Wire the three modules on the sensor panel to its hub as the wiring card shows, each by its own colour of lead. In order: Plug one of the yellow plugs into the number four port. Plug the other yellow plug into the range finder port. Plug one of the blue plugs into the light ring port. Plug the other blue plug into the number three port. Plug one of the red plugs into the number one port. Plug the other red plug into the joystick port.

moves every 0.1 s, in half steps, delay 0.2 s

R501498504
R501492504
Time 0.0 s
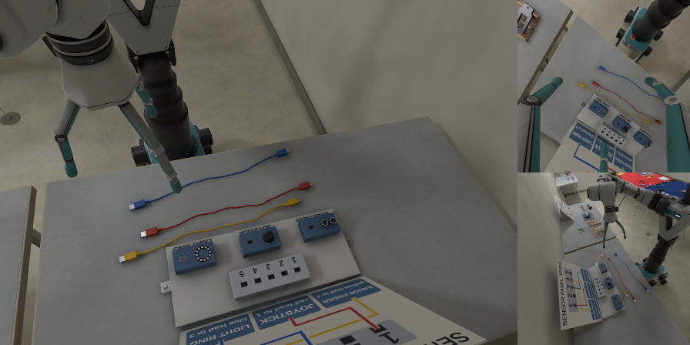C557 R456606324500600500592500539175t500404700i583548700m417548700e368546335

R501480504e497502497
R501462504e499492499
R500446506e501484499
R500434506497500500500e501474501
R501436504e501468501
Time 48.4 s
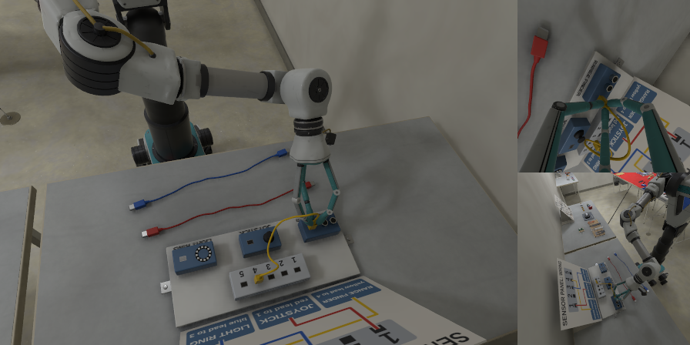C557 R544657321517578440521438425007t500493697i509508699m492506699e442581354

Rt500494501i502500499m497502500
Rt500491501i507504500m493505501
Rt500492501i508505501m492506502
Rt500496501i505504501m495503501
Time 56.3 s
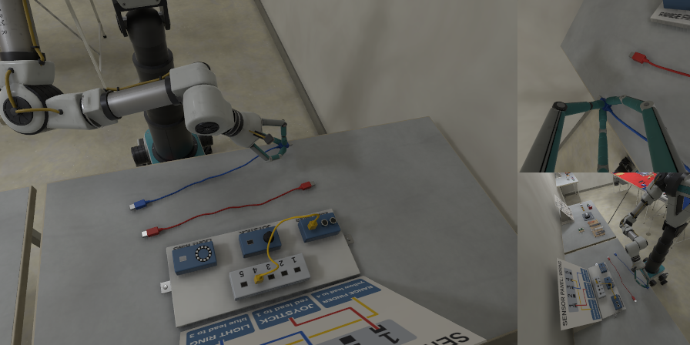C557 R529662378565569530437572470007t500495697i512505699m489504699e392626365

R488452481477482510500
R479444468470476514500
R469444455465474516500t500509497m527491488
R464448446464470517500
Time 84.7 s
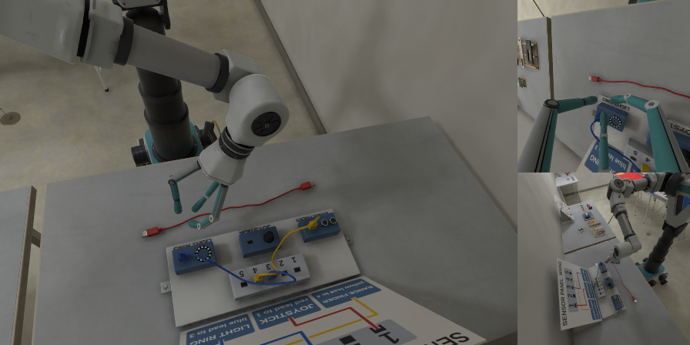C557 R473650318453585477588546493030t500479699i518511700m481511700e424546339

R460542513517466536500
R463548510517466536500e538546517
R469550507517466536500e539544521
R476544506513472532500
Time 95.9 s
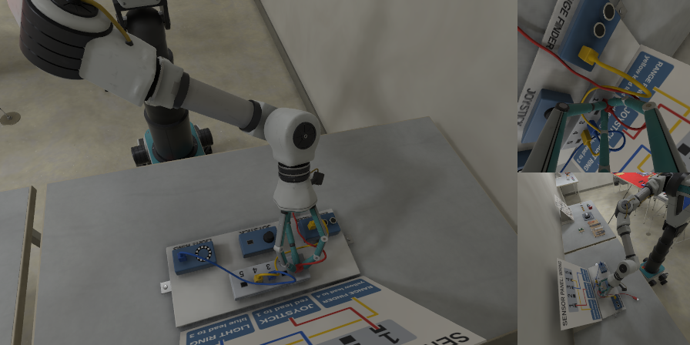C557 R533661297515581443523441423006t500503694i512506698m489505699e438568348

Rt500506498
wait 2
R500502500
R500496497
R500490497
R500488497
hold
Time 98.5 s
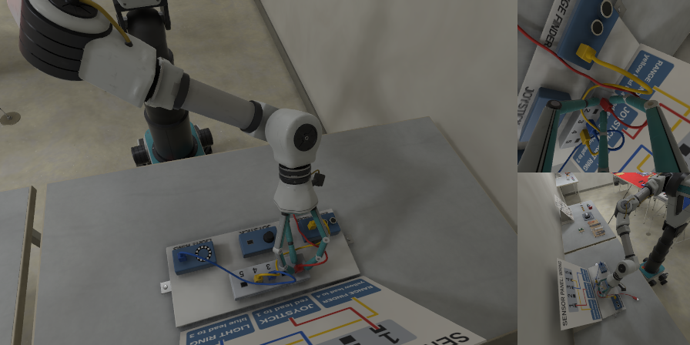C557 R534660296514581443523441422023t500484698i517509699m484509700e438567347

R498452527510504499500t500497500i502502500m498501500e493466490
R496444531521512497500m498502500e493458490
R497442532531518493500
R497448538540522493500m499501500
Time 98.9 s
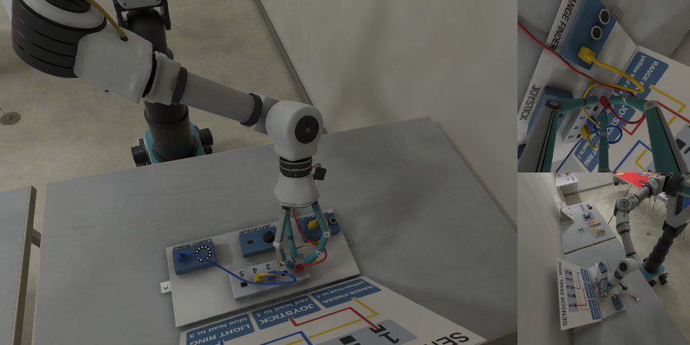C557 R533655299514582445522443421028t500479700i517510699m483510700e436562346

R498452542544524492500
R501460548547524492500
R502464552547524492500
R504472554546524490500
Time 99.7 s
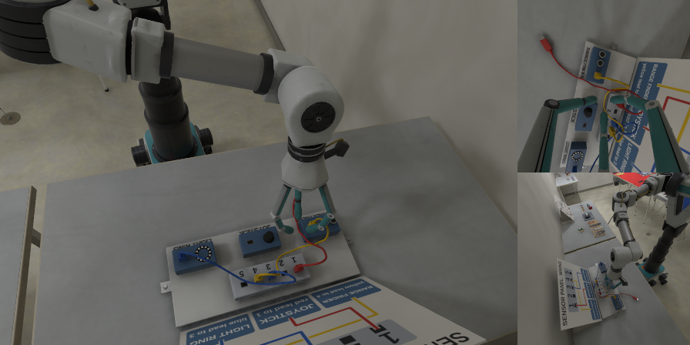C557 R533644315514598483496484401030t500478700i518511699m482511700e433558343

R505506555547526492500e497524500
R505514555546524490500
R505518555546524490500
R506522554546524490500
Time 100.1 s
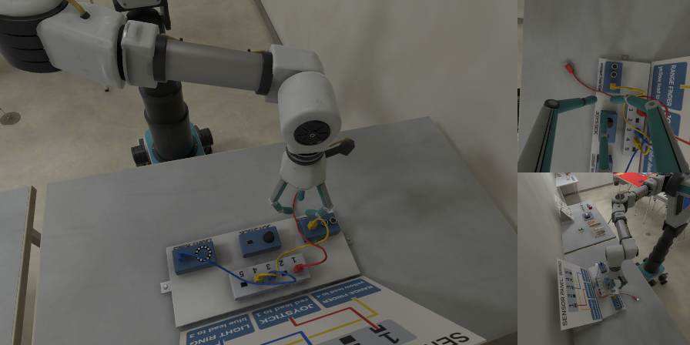C557 R534645325518598506482509402030t500478700i518511699m482511700e432562343

R508528553546524490500
R508534550546524490500
R507540546546526490500
R508546541546526490500
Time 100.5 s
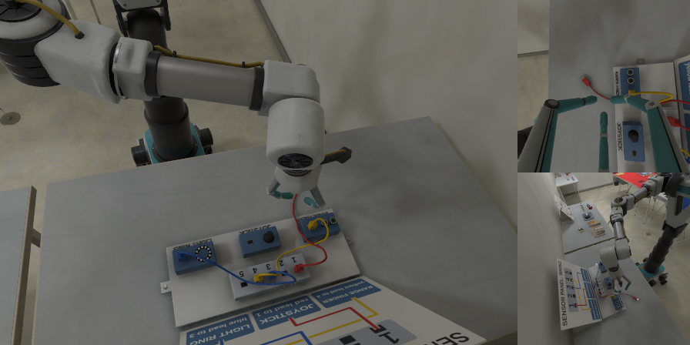C557 R535648334525593527471534410030t500478700i518511699m482511700e429569343

R507550537546526490500
R509554533546524490500
R509554530546524490500
R508546523537520493500
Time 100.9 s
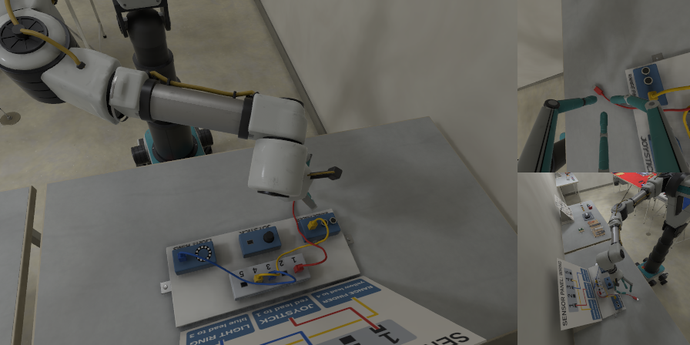C557 R537655342534582545462556426030t500478700i518511699m481511700e428579345

R505536517527514494500
R502520511516508496500
hold
hold
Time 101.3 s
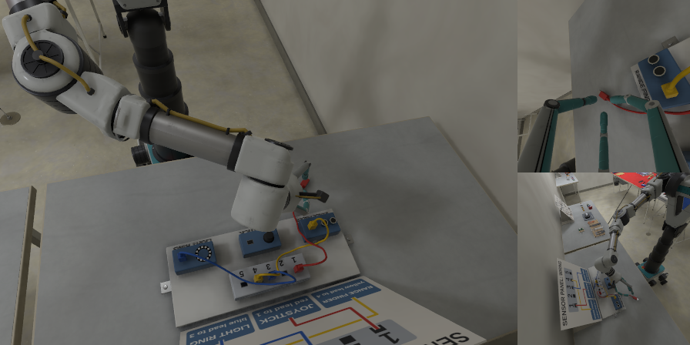C557 R539661346543571556458571443030t500478700i518511699m481511700e429587348

hold
hold
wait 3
R515516516499492501500
R527534529499484501500
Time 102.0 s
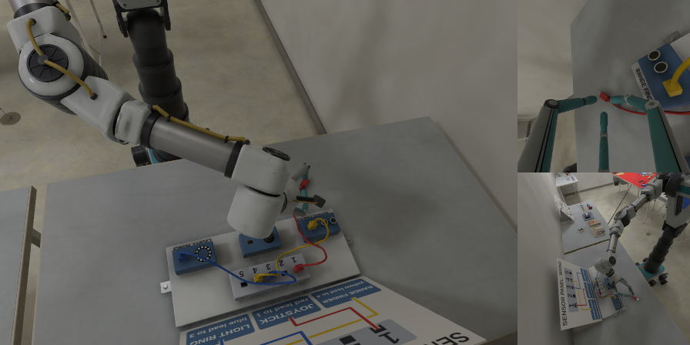C557 R539662346544569557458572445030t500478700i518511699m481511700e429587348

R535548544e619492578
R534550548500490500500
R520540536
R509526522
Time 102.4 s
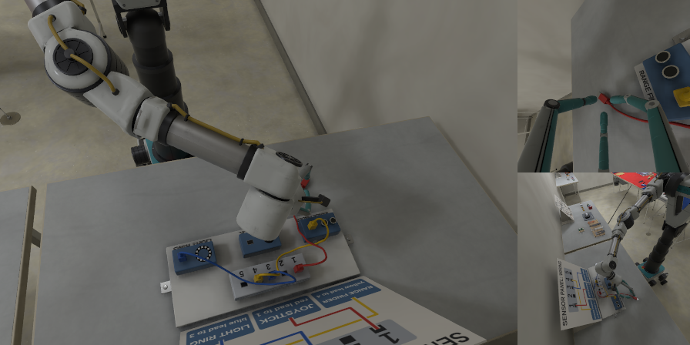C557 R543667350540569560461572443030t500478700i518511699m481511700e443587358

hold
Ri501502501
hold
Rt500504500i499502502m502502501
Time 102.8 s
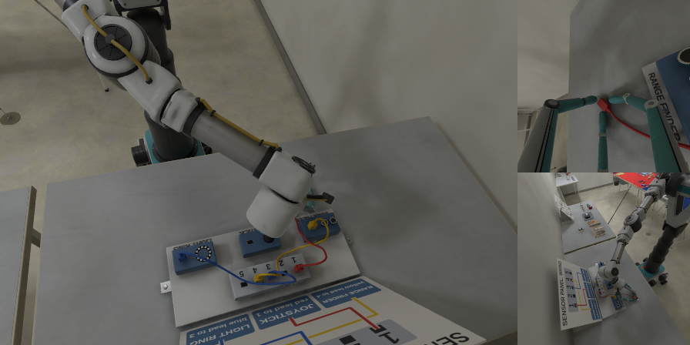C557 R545671353540569561462572442027t500478700i517508698m482507699e449586363

Rt500506499i497501501m504501501
Rt500506500i496501501m504501501
Rt500505500i495501501m505501501
Rt500505500i496501501m505501501
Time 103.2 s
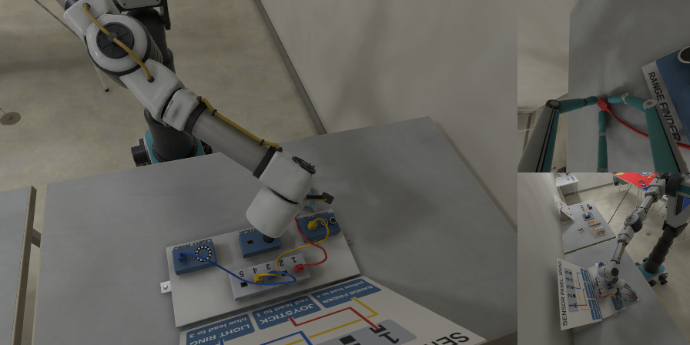C557 R544672353539569560462572442020t500483699i515506699m485506699e450586364

Rt500506500i499503501m501503501
Rt500505500i500503500m500503500
Rt500503499i494500499m506500499
Rt500509496i485494495m516494495
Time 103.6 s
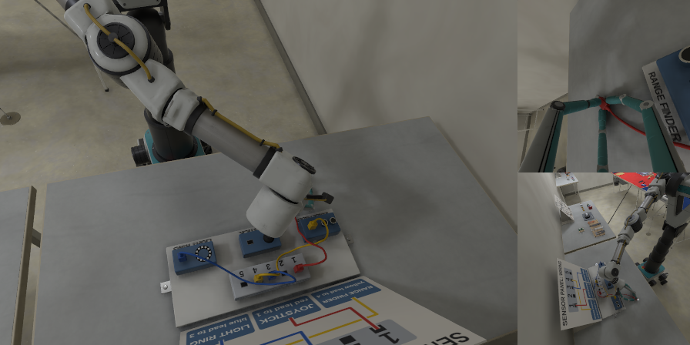C557 R545672353539569560462572442013t500489700i513505699m487505700e450586364

Rt500516493i477489490m524489490
Rt500518492i474488488m526488488
R499490501t500516493
R499482501t500515494m526488488
R499464501t500513495i474489488
R497448503t500511496i473489488m527488488
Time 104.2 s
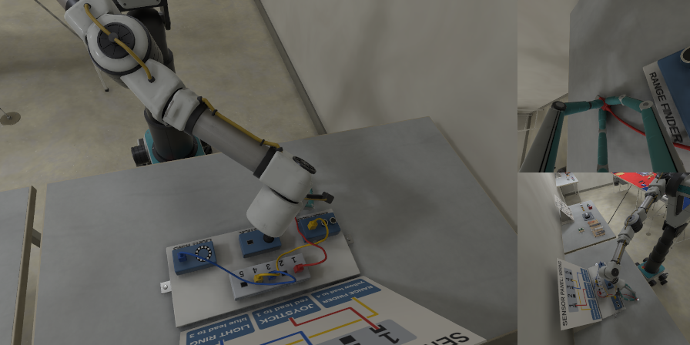C557 R545671353539569561462572442007t500494697i512503699m488504699e449586363

R496442504
R497448506e463482466
R497466506
Rm528489488
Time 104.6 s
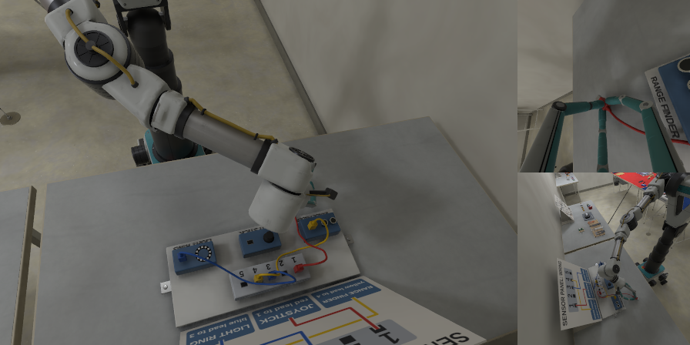C557 R544664353539570560462572442007t500495697i512504699m489504699e440586355

hold
hold
Rt500510497i472490488m528489487
hold
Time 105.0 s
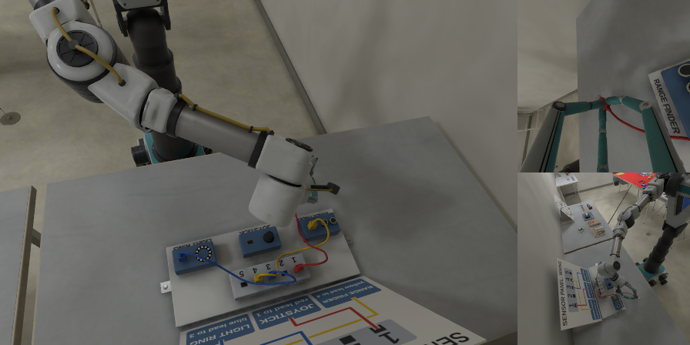C557 R544662353539569560462572442007t500495697i512504699m489504699e439584353

R500496503497500500500
R500484503490496501500i472490488m528490488
R499472501483492502500
R493454498472486505500
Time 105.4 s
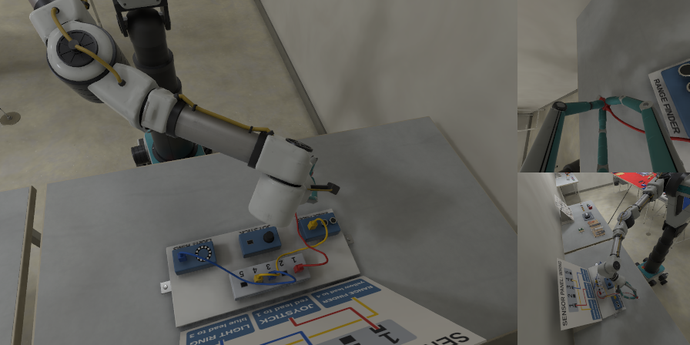C557 R544661353539570560462572442007t500495697i511504699m489504699e438584353

R486444491462482506500t500509497i472491488m528491488
R479440484454480507500
R474442475452478507500
R470448471452478507500e474430469
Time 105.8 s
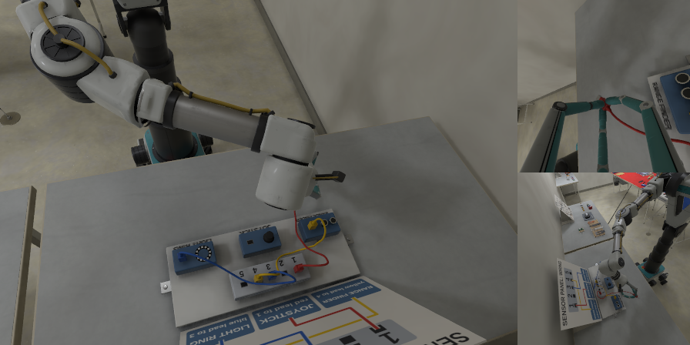C557 R543656351534579551465561429007t500495697i511504699m489504699e434577347

R467452468452478507500i472492488m529492487e480430472
R464458468452478507500e480432475
R462462465452478507500
R460468463453478508500
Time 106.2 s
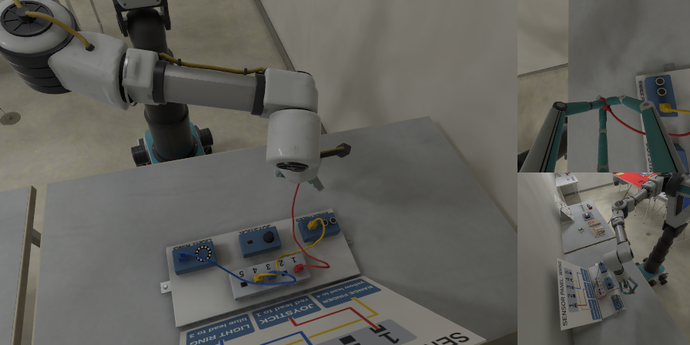C557 R538649345526591532473539412007t500495697i511505699m489505699e429566342

R459472462453478508500
R459478462452478509500t500507498i471492488
R459480462450478508500
R458484463450478508500
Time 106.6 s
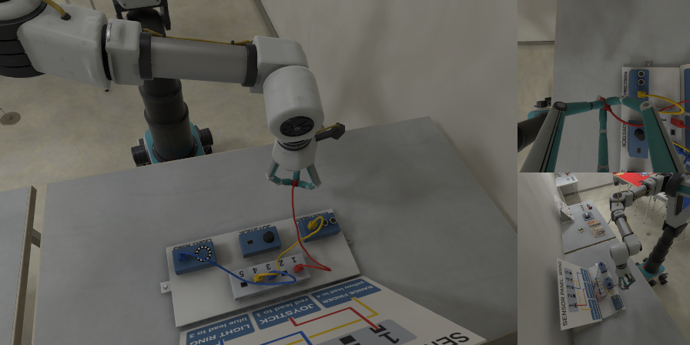C557 R531644337520597510483514402007t500496697i511505699m489505699e425558339

R456488462452478507500
R455492460452478507500e478464491
R456496459452478507500t500507498m530492487e479468492
R456502462450478508500e480472494
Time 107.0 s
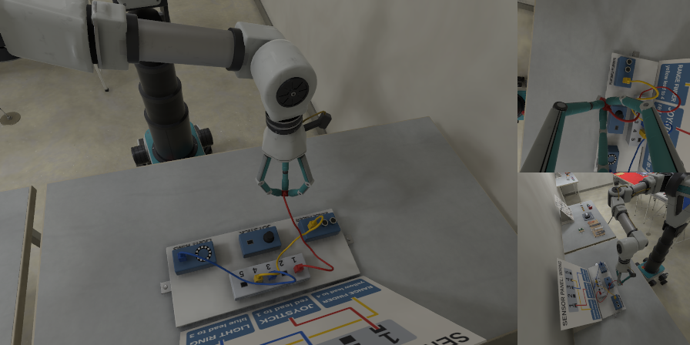C557 R524642329516598486495487401007t500495697i511505699m489505699e421552338

R456508462450478508500
R456516462452478507500t500506498i470493487
R458520460452478507500
R458532460453478508500
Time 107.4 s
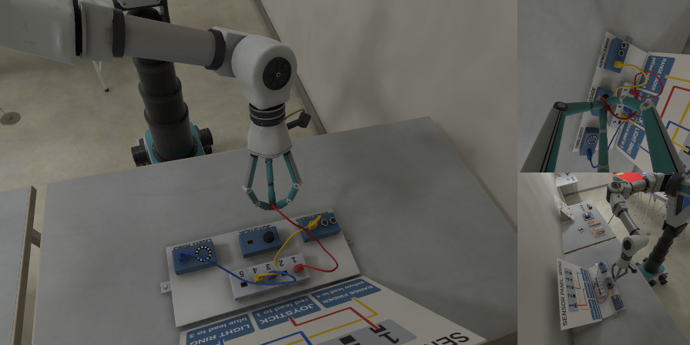C557 R517643321515592463507461408007t500495697i512505699m489505699e418548336

R459542464457480507500
R467548470469486504500t500505499e492526497
R477546481m531492487
R488532487
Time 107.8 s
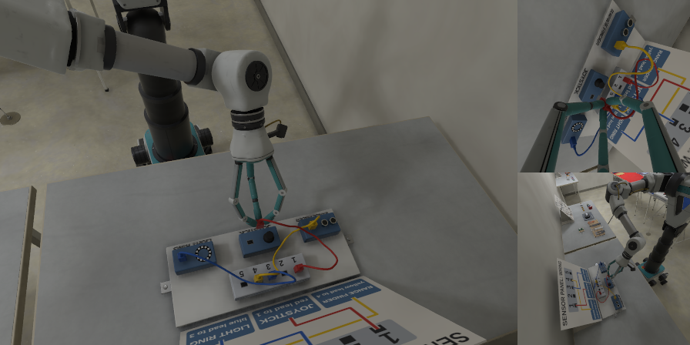C557 R510647313518581443519441422007t500495697i511505699m489505699e416551336

Ri469493487
hold
hold
hold
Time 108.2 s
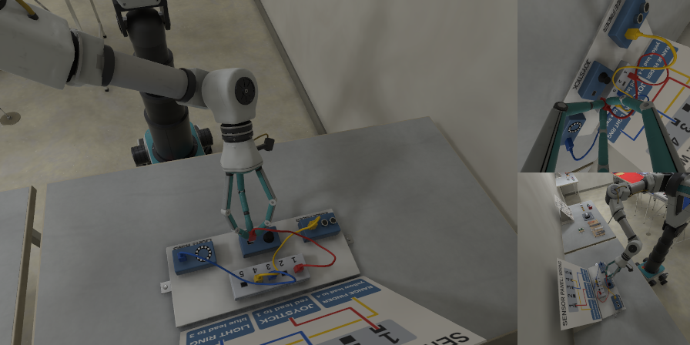C557 R508652310518578440521437425007t500495698i511505699m489505699e415553335

Rm531493486
Rt500505498
hold
hold
R500504506501500501500
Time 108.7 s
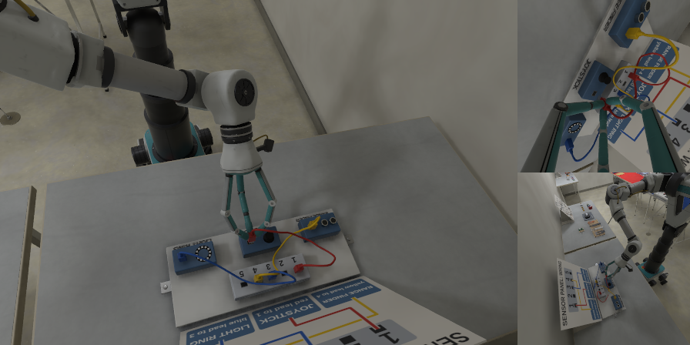C557 R508652310518578440521437425007t500495698i511505699m489505699e415553335

R501510507504502502500
R501514507
R503514506
R501514504501500501500
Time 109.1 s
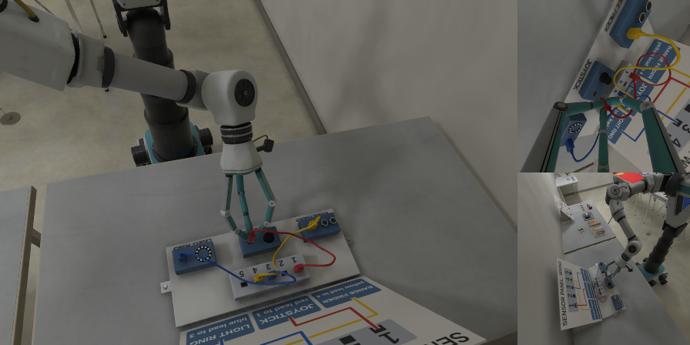C557 R508653310518578440521438425007t500495698i511505699m489505699e415554336

R500512503
R500512503
R500510503
R500510503
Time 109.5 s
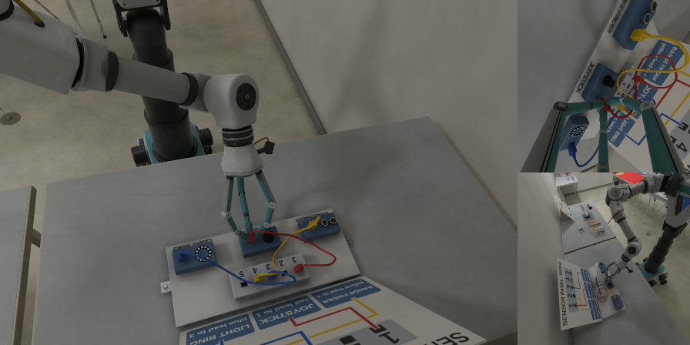C557 R508656311517579441521439424007t500495698i511505699m489505699e416556336

R500510503i469494487
hold
hold
hold
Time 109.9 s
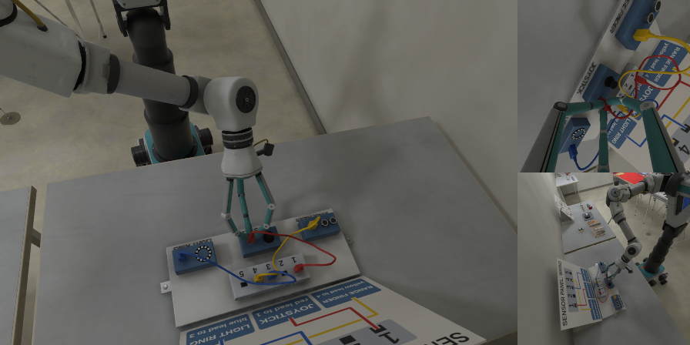C557 R508657311517579441521439424007t500496697i511506699m489506699e416557336

R500508503
R500514503
R498520504
R498522504
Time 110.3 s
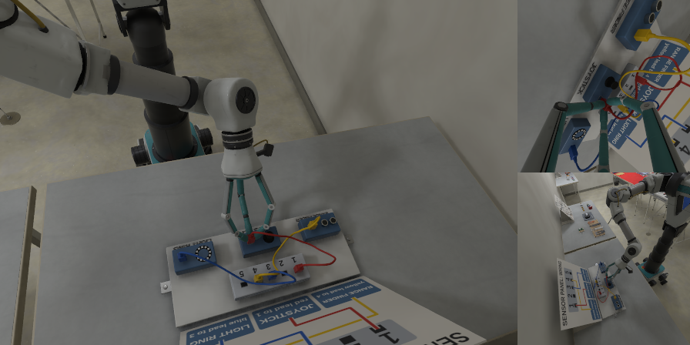C557 R508658311517579441521439424007t500497697i511507699m489507699e416557336

R498524504e508512503
R498526504
R497524503
hold
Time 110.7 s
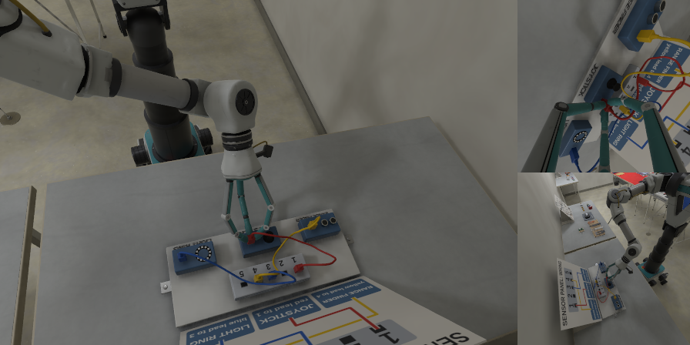C557 R508659311518578440521438424007t500499696i511509699m489509699e417558336

hold
Ri469489486
hold
hold
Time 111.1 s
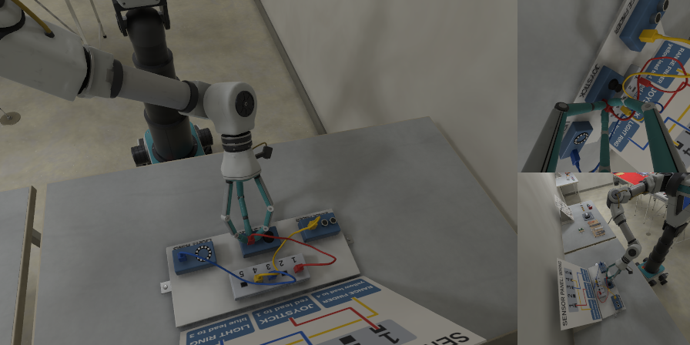C557 R508660311518578440521438424007t500499696i511509699m489509699e417559336

R499504501
R500494500
R500490500
R500488500
hold
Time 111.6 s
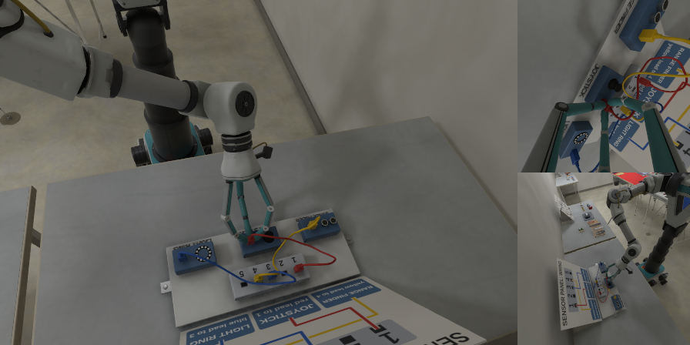C557 R508660311518579441521439424007t500498697i511508699m489508699e417558336

R500490503
hold
Rm531491486
hold
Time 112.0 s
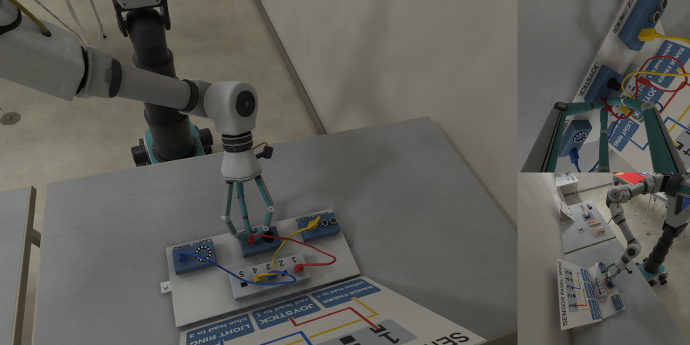C557 R508659311517579442521439424007t500496697i512506699m489507699e416558336

hold
R501494504
R501496501t500503499i477492491m523492491
Rt500501500i492498498m508498498
Rt500499500i500501500m500501500
Ri501502500m499502500
Rt500499500i501502500
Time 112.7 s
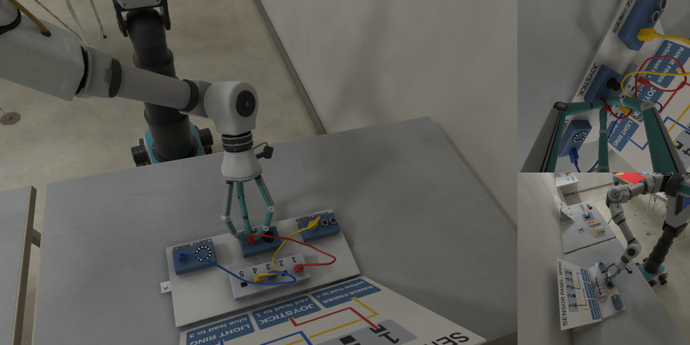C557 R508659311517579441521439424009t500495698i512506699m488506699e416558336

Rt500498500i501502500m499502500
Rt500493500i504503499m496503499
Rt500490501i504503500m496503500
Rt500492501i502502500m498501500
Rt500495501i499500500m501500500
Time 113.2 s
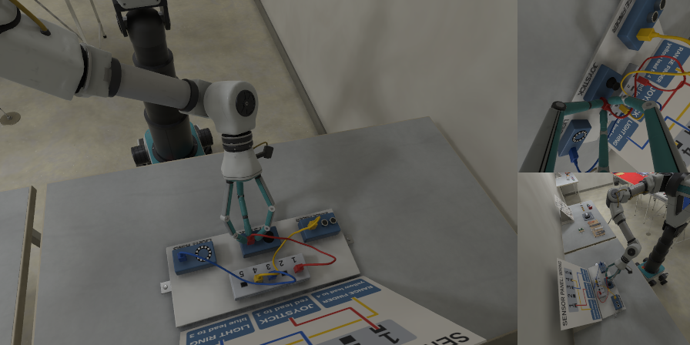C557 R508659311517579441521439424019t500489698i516509699m484509699e416558336

R501498504i498499500
R500488508
R497476514
R495456524e494470497
